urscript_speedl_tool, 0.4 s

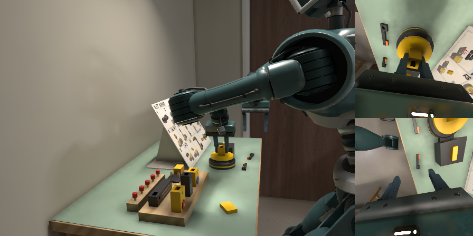R 318 273 1127, -1 100 0, -95 -1 31, 74. L 163 335 1055, 8 96 25, -95 0 31, 28. Base. Camera 1164, -1 18 98, 100 5 0

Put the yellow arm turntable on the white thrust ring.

speedl(in_tool([0.000, 0.000, 0.000, 0.00, 0.00, 0.00]), a=5) # right
rq_move(84) # right
speedl(in_tool([0.005, 0.000, 0.017, 0.00, -0.01, 0.00]), a=5) # left
rq_move(254) # left
set_base([0.000, 0.000, 0.000])
